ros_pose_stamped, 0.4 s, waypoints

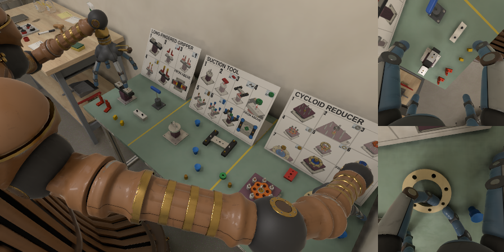R 749 -601 1, 0 0 -100, -68 -74 0, 17, tips 0 -18 163, 143 0 160, 0 19 163, -143 0 160. L 449 446 214, 0 0 -100, 0 -100 0, 195, tips 0 110 179, 110 0 179, 0 -110 179, -110 0 179. Base. Camera 184 -621 900, 37 57 -73, 81 -59 -6
right_pose: {position: {x: 0.7490, y: -0.6010, z: 0.0008}, orientation: {x: -0.932, y: 0.363, z: 0.000, w: 0.000}}
right_gripper: {position: 0.0173}
right_thumb: {thumb_x: 0.0000, thumb_y: -0.0183, thumb_z: 0.1632}
right_index: {index_x: 0.1432, index_y: 0.0000, index_z: 0.1601}
right_middle: {middle_x: 0.0001, middle_y: 0.0186, middle_z: 0.1632}
right_ring: {ring_x: -0.1435, ring_y: 0.0003, ring_z: 0.1599}
left_pose: {position: {x: 0.4494, y: 0.4458, z: 0.2142}, orientation: {x: -1.000, y: 0.000, z: 0.001, w: 0.001}}
left_gripper: {position: 0.1954}
left_thumb: {thumb_x: 0.0000, thumb_y: 0.1098, thumb_z: 0.1788}
left_index: {index_x: 0.1098, index_y: 0.0000, index_z: 0.1788}
left_middle: {middle_x: 0.0000, middle_y: -0.1098, middle_z: 0.1788}
left_ring: {ring_x: -0.1098, ring_y: 0.0000, ring_z: 0.1788}
base: {forward: 0.0000, left: 0.0000, turn_left: 0.000}

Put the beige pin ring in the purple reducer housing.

right_pose: {position: {x: 0.7493, y: -0.6011, z: 0.0007}, orientation: {x: -0.932, y: 0.363, z: 0.001, w: -0.002}}
right_gripper: {position: 0.0004}
right_thumb: {thumb_x: 0.0000, thumb_y: -0.0160, thumb_z: 0.1616}
right_index: {index_x: 0.1401, index_y: 0.0000, index_z: 0.1627}
right_middle: {middle_x: 0.0001, middle_y: 0.0130, middle_z: 0.1595}
right_ring: {ring_x: -0.1400, ring_y: 0.0003, ring_z: 0.1624}
left_pose: {position: {x: 0.4493, y: 0.4453, z: 0.2144}, orientation: {x: -1.000, y: 0.000, z: 0.001, w: -0.001}}
base: {forward: -0.0001, left: 0.0003, turn_left: 0.000}
